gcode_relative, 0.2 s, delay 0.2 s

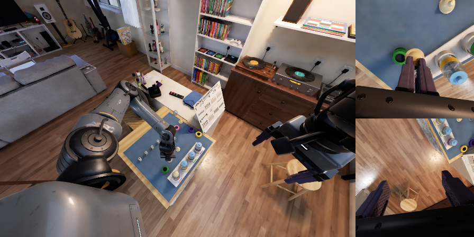R 461 47 1424, 0 0 -100, 0 100 0, 94. L 245 324 916, 0 0 -100, 92 -40 0, 10. Base. Camera 191 66 1737, 25 53 -81, 91 -42 0

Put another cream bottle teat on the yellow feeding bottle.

T2 G91 G1 X26.0 Y-21.3 Z11.6 A0.0 B0.0 C0.0 S5.8
